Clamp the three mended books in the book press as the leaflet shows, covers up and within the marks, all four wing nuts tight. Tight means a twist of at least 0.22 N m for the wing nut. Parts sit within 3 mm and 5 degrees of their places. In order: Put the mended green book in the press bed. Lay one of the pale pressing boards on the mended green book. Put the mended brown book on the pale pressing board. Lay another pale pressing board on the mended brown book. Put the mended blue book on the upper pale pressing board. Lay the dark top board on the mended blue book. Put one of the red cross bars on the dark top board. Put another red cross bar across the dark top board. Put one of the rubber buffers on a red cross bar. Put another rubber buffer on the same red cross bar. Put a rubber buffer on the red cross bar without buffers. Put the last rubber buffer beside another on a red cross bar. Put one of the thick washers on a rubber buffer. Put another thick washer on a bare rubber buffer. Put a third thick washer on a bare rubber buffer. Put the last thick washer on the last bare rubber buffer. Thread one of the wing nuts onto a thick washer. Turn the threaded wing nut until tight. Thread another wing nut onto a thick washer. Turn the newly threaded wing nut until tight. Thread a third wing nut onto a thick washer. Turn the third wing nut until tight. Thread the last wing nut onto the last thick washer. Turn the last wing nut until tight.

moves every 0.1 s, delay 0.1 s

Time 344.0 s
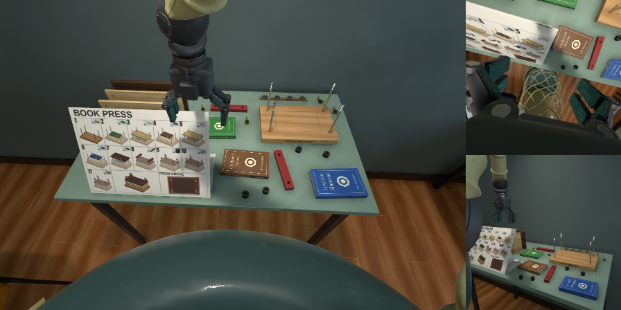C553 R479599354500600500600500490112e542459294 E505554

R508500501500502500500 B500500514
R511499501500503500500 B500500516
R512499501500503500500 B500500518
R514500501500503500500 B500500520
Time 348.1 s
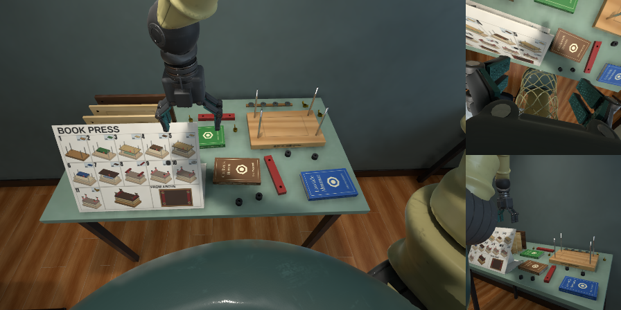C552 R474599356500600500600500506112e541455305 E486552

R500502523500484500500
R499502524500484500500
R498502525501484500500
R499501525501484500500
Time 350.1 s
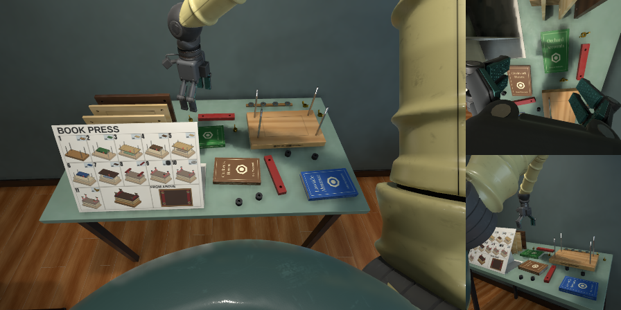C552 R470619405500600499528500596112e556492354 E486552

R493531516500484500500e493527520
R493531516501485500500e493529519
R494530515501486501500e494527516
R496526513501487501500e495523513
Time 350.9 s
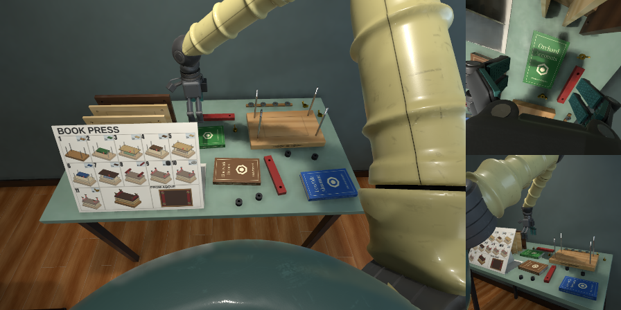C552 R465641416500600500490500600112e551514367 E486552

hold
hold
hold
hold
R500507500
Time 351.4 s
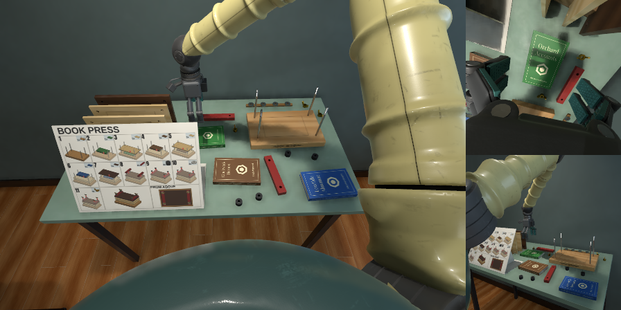C552 R465641416500600500490500599112e551514368 E486552

R501516501
R502526501
R503531501
R503532500501501500500
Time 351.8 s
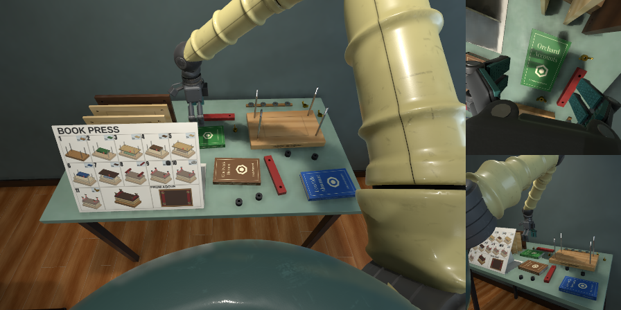C552 R466648416500600499490501600112e549517369 E486552

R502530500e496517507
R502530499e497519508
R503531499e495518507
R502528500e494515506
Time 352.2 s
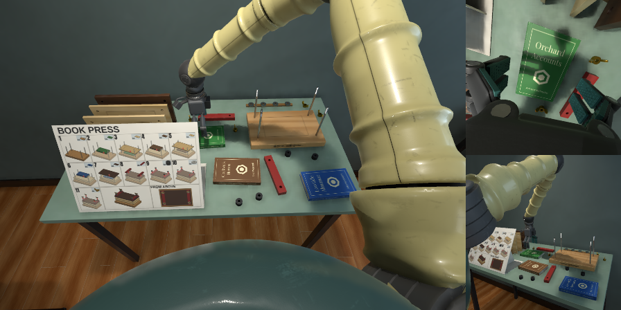C552 R467662416501600500491500600112e547525373 E486552

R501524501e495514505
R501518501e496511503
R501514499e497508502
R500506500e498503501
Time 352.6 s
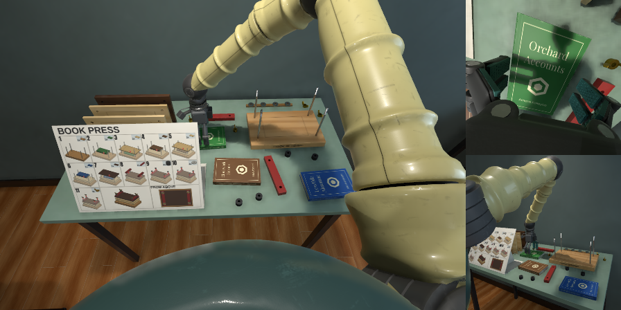C552 R468673417500600500491500600112e544532375 E486552

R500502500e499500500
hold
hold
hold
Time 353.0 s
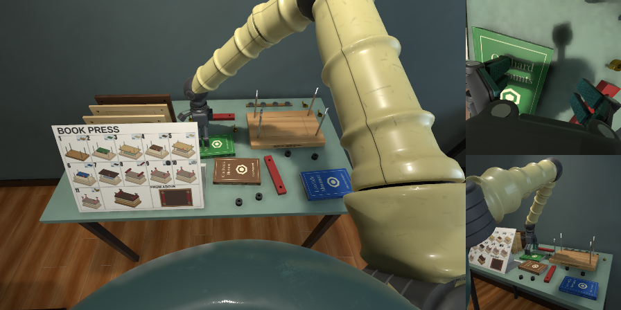C552 R468674417500600500491500600112e543533375 E486552

hold
hold
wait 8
R502498496
R504496491500499501500
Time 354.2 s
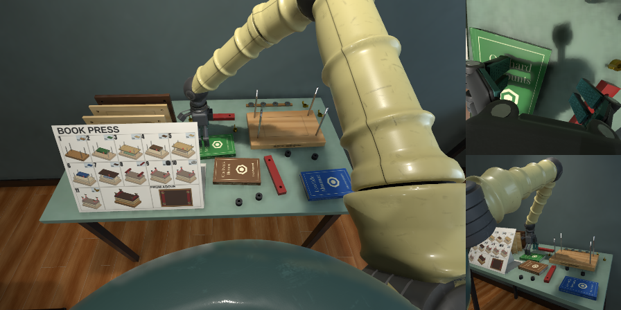C552 R468674417500600500491500600112e543533375 E486552

R505494488
R506494486500499500500
R505497484
R504500484499499500500
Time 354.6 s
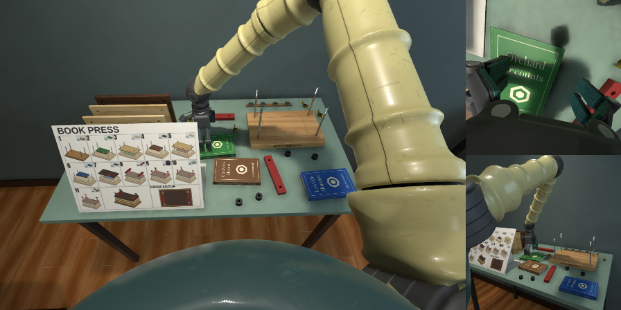C552 R470672411499600500490499599112e545528374 E486552

R504502485
R504504486
R503503489
R502502493
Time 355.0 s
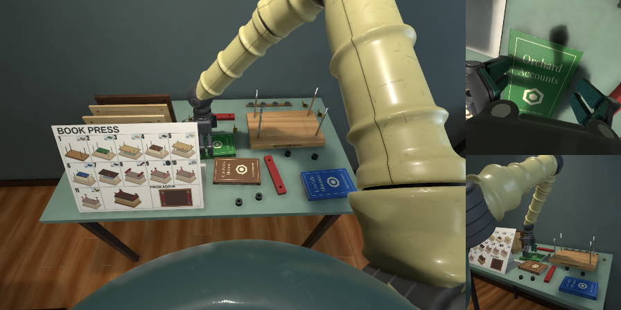C552 R472674405499600500489500599112e545526373 E486552

R501501497
hold
hold
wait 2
R499501500e500502501
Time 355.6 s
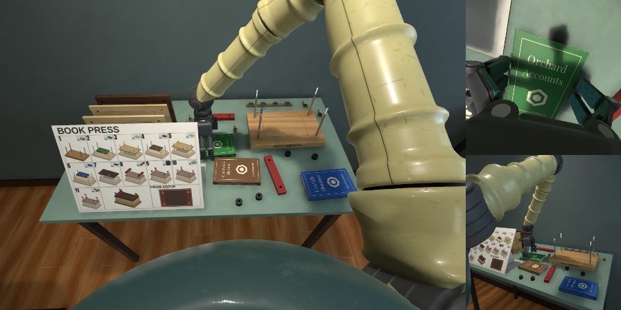C552 R473674403499600500489500599112e545525373 E486552

R498502499e499503501
R499503499501499499500e497503501
R499503499e497502501
R499503499e497501500
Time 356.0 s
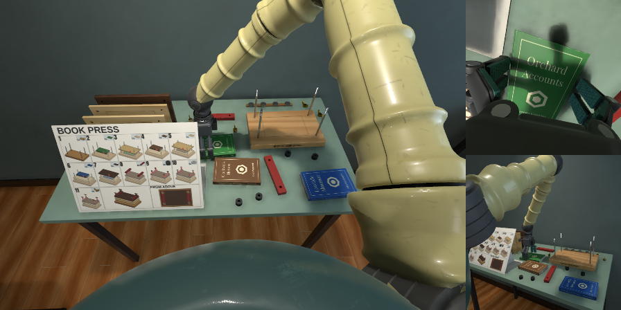C552 R472675403500600500488500599112e545526373 E486552

hold
hold
hold
hold
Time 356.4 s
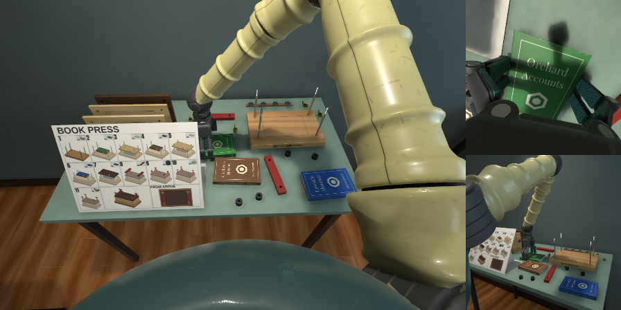C552 R472675403500600500488500599112e544526373 E486552

R499502500
R499504500
R500505500
R500507500
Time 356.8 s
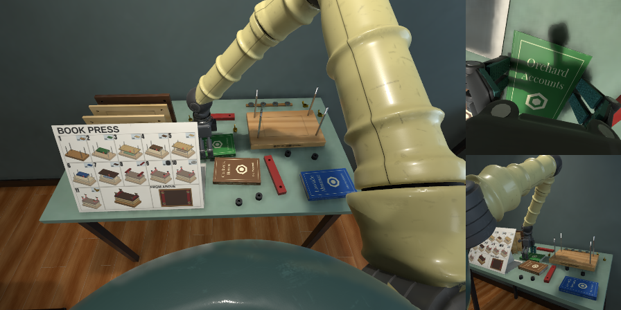C551 R472676403500600500488500599112e544527373 E486552

R500510500
R500512500
hold
hold
R501507500
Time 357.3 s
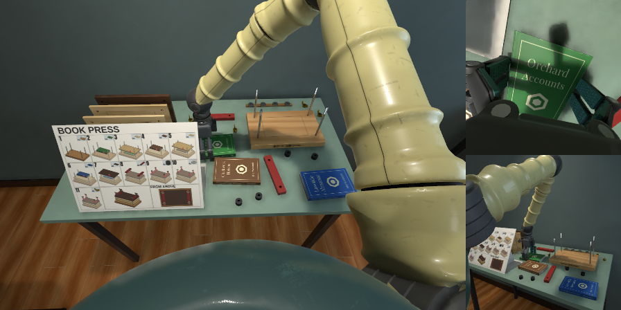C551 R472676404500600500488500599112e544527374 E486552

R501501500
R501499500
R501497500
hold
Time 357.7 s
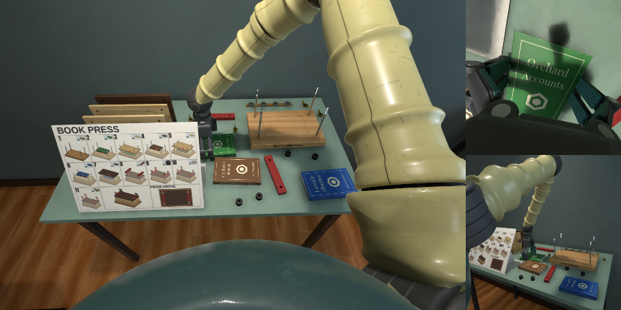C552 R472676403500600500488500599112e544526373 E486552

hold
hold
R499499502499500500500
R499499503497500500500
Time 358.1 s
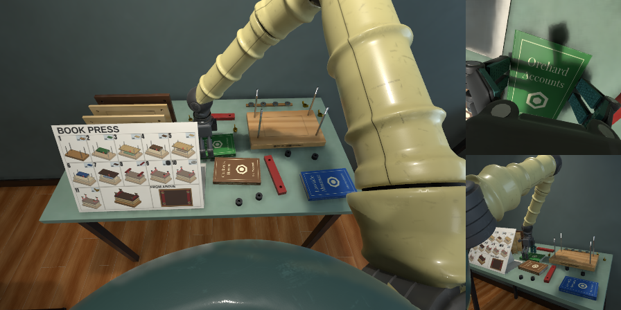C552 R472675403500600500488500599112e544526373 E486552

R500502502496500499500
R500504501496500499500
R500502499
R500500497499500500500
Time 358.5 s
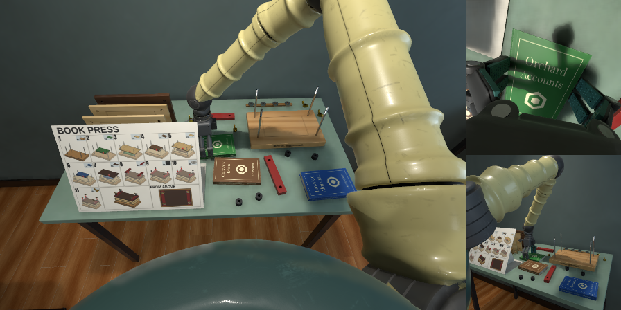C552 R472676404501600495488505599112e546529374 E486552

R499500497
R499501498
hold
R500500499
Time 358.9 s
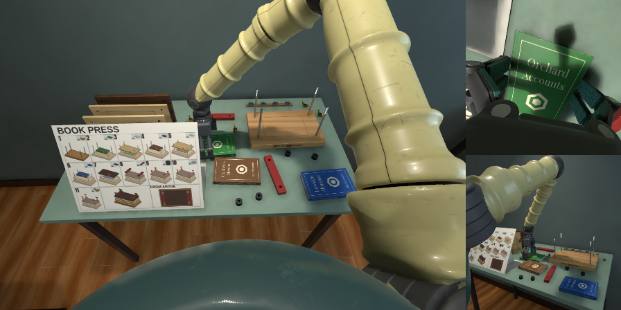C552 R472676403501600494488506599112e546530374 E486552

hold
hold
hold
R500501499502500500500
R500502499503500501500
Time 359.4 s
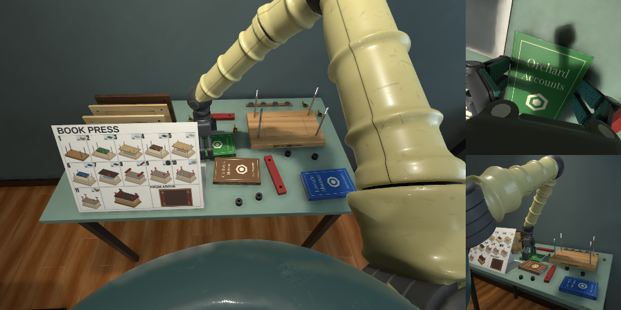C552 R472676403501600495488506599112e546530374 E486552

R500503499504500501500
R500504500504500500500
hold
hold
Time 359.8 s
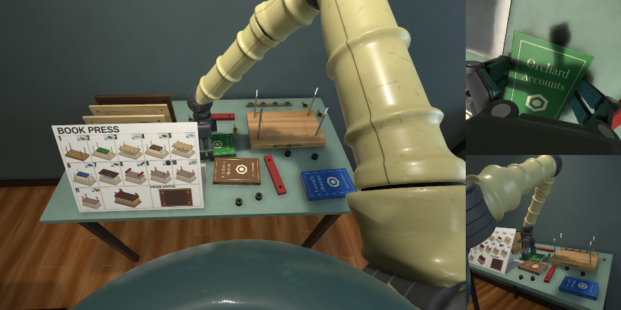C551 R472676403500600499488501599112e544527374 E486552

hold
hold
R500506500
R500507500
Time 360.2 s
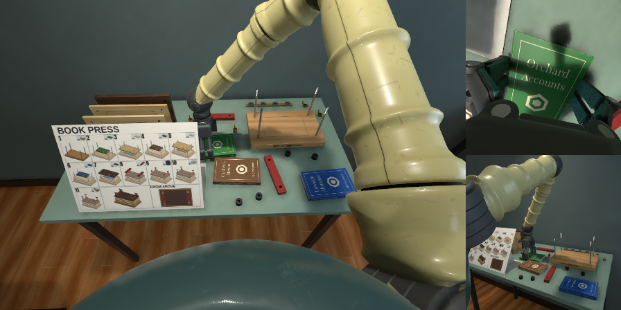C551 R472676403500600498488502599112e544528374 E486552

R500509500
R500507500
hold
hold
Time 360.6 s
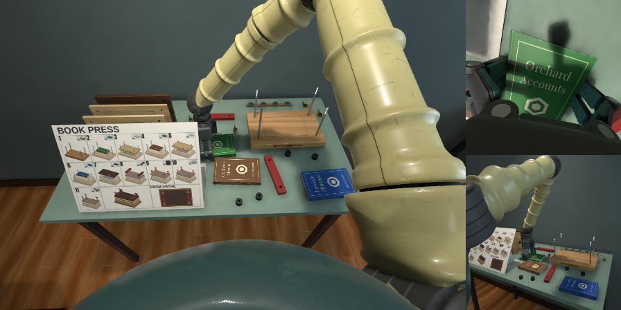C552 R472679403500600500488500599112e542528374 E486552

hold
R500502500500500500493
hold
hold
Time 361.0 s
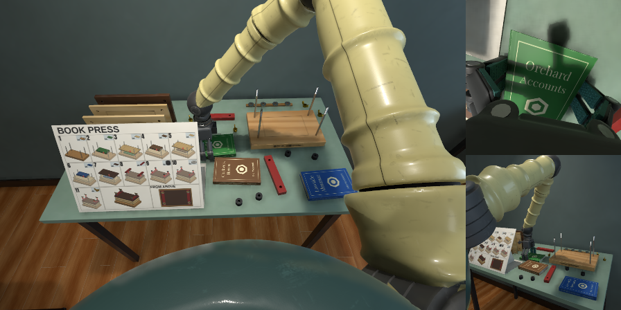C552 R472679403500600500488500599112e542528374 E486552

hold
hold
R500502500500500500504
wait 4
R501493501e506497500
R501483501e510491497
R501470501e511482493
R500462500e512478491
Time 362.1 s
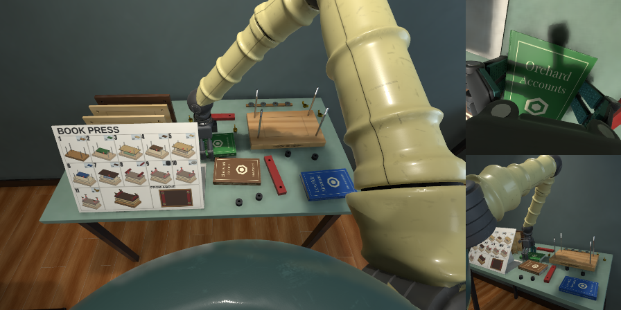C552 R473676403500600500488500599112e544526372 E486552

R498458502e513477491
R500461504e514480491
R504463506e516482491
R507463508e519483491
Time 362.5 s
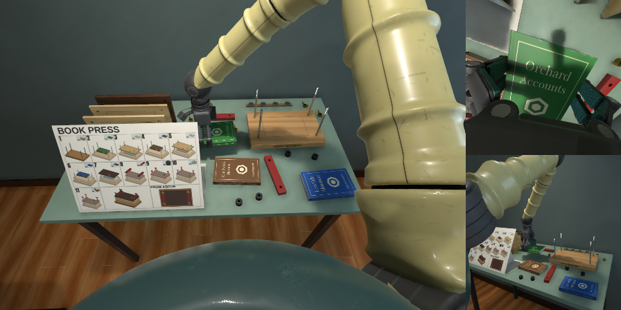C552 R473659404500600500488500599112e550516369 E486552

R508463508e519484491
R508463508e517485491
R507462507e516484490
R507462506e516484489
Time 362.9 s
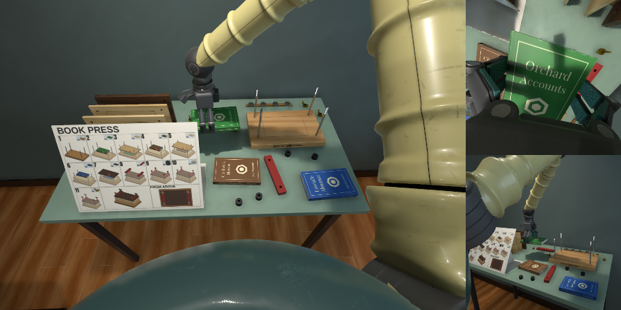C552 R476643408500600500488500599112e559509365 E486552

R510464506e516485489
R514468506e518488490
R518476507
R522484508
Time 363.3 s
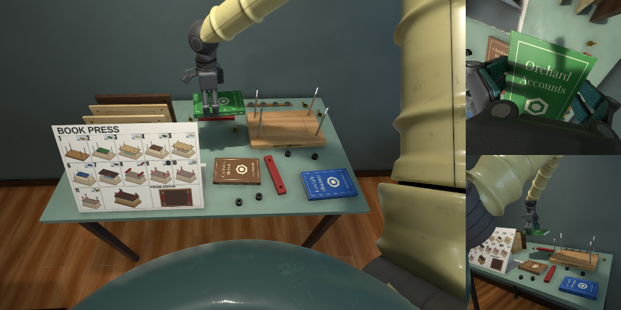C552 R481627410500600500488500599112e567502360 E486552

R527490508500501500500
R531494507
R534497507500501499500e527501495
R536498509500501499500
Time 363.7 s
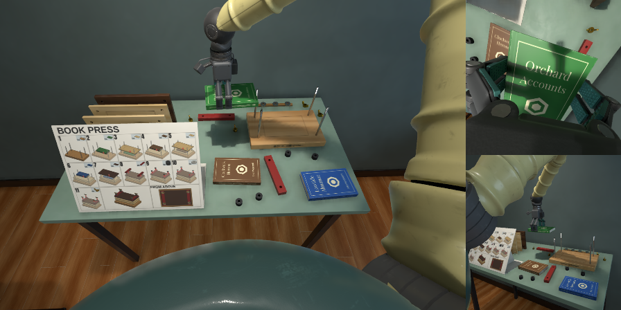C552 R492623414499600500489500599112e577501357 E486552

R537500511
R537499511500501500500
R537497510e527504492
R538496510500501499500e526505492
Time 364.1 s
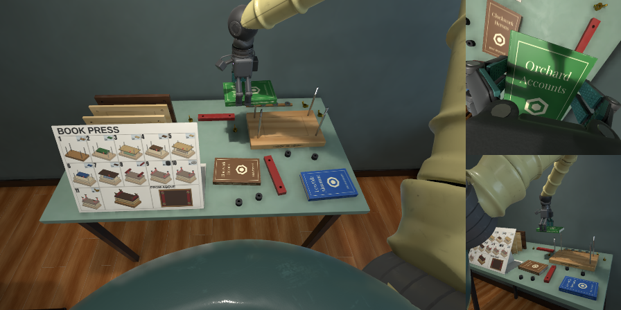C552 R509623418499600500490500599112e589503354 E486552

R537497510500501499500e524504492
R536498509500502499500e523504492
R535499507e523504492
R535499506e523505491
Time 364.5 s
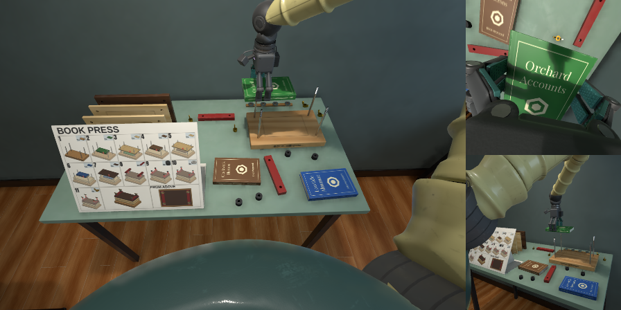C552 R525622423500600500492500600112e601505350 E486552

R534501506
R531504506500501500500
R526509506
R520515504500501499500
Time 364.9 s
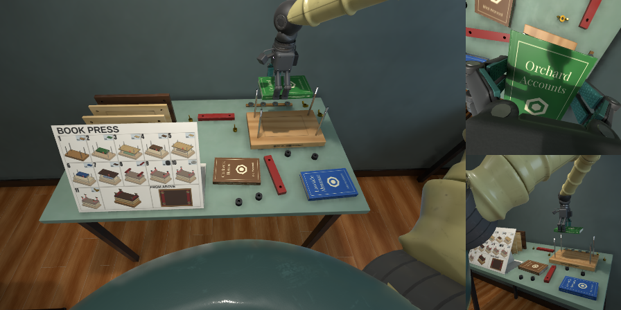C552 R540623426499600500493500600112e611508347 E486552

R513522503
R507528502e501513508
R503532501e498515511
R500535500e495515513
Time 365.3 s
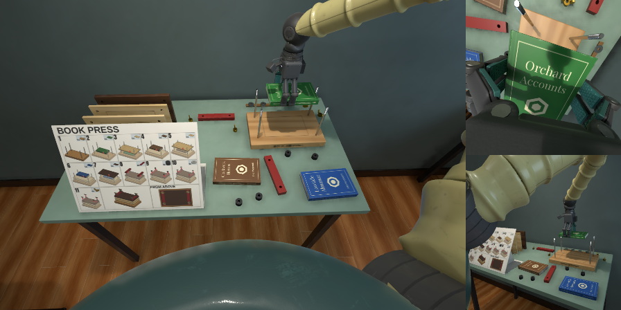C552 R547632428500600499494501600112e613513349 E486552

R499536499e493515513
R499537498e493515512
R499537497e493516512
R499536498e492516513
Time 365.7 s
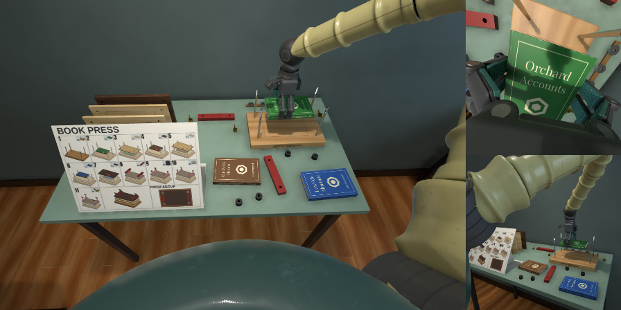C552 R547649427500600499494501600112e611520355 E486552

R499534500e491517513
R499529502e492516511
R500522501e494512508
R500514500e496507505
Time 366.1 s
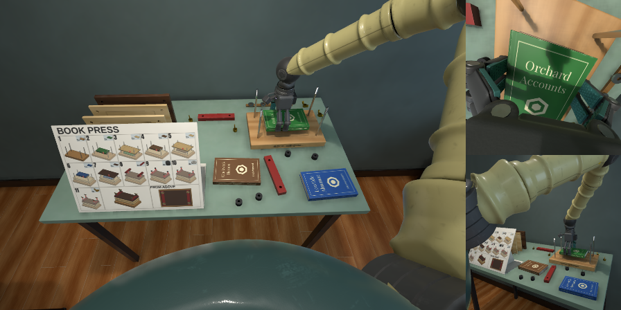C552 R547665427500600499494501600112e607528360 E486552

R500506499e498503502
hold
hold
hold
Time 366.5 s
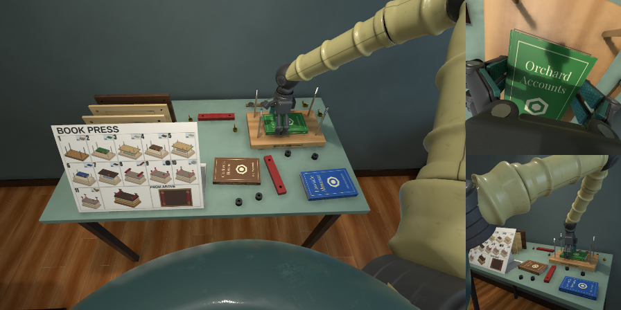C552 R547669428500600500494500600112e606530362 E486552

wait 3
R499498500
hold
R499498499
R499498499
hold
hold
R501499499
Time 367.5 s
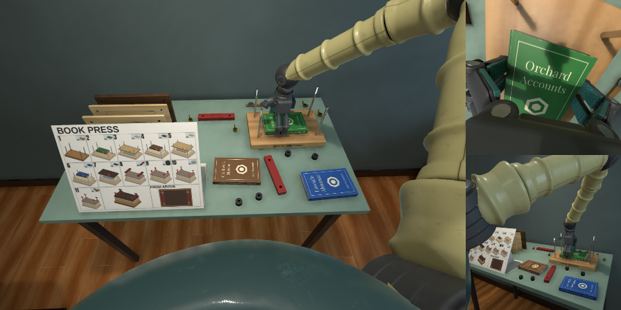C552 R547669428500600500494500600112e606529362 E486552

R503499499
R503499499
R501500499
R500501499
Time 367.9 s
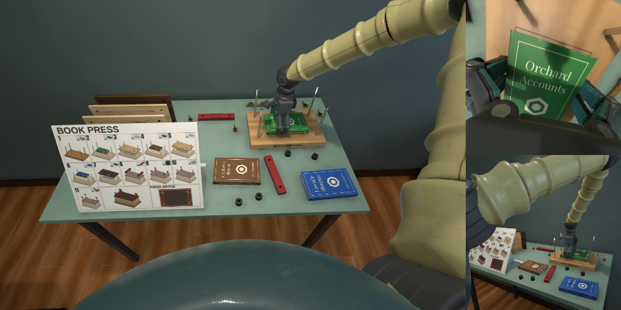C552 R548669427500600500494500600112e607529361 E486552

R500501499
hold
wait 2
R499499500
R499500501
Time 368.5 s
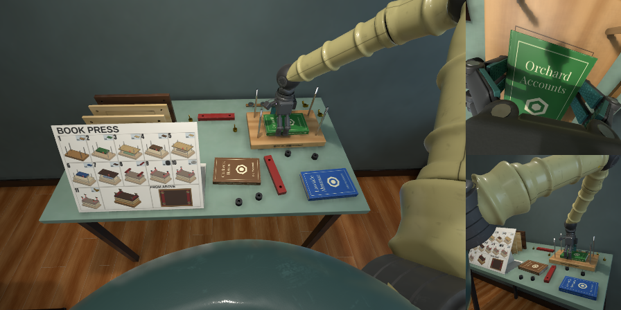C552 R548670427500600500494500600112e607530362 E486552

R499501500
R499501500
R499501499500500500500
hold
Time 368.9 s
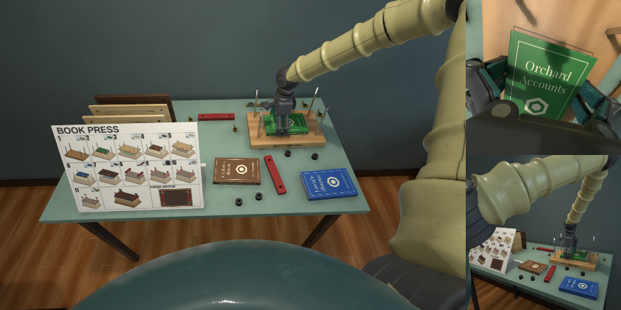C552 R548670428500600500494500600112e606530362 E486552

hold
R500502500500500500514
hold
hold
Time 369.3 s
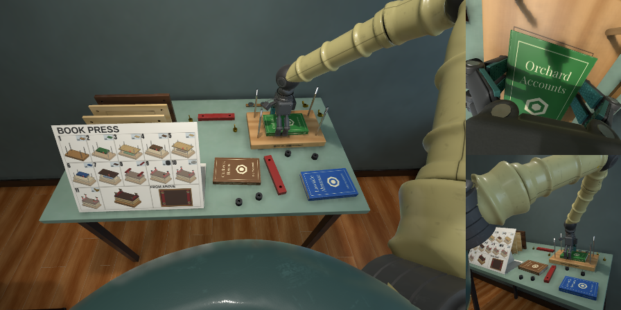C552 R548670428500600500494500600112e606530362 E486552

R500501500
R500500500
R500498500
R500497500
R499496499
R499495499
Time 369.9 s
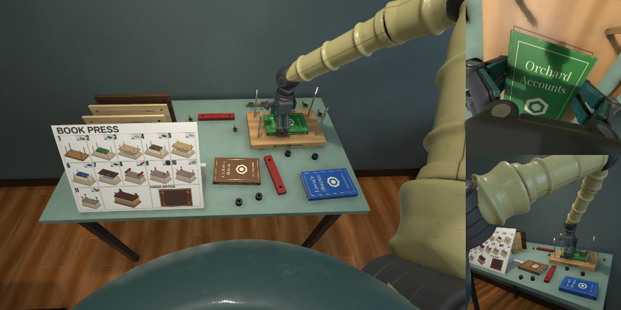C552 R548670427500600500494500600112e606530362 E486552

hold
hold
hold
R499501500
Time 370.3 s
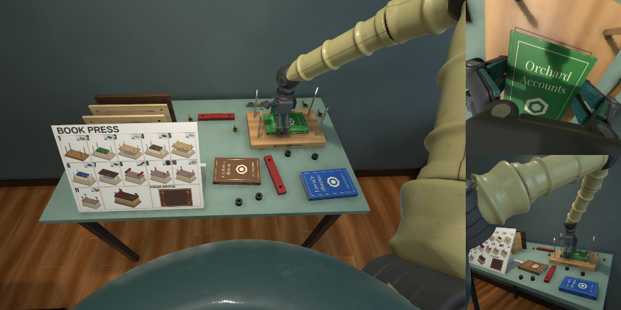C552 R548669427500600500494500600112e606529361 E486552

R499501500
hold
R500499500
R500499499
hold
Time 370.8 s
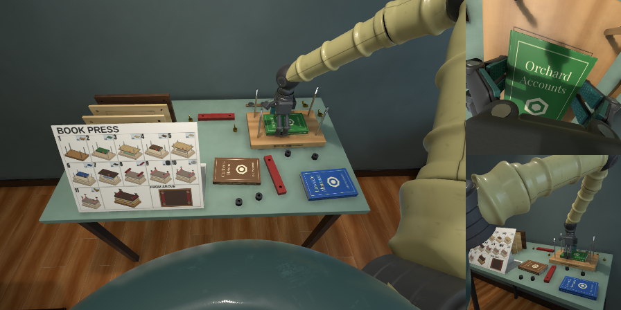C552 R548670428500600500494500600112e606530362 E486552

hold
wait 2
R499499500500500505500
R499499500499500511500
R500499499499500513500
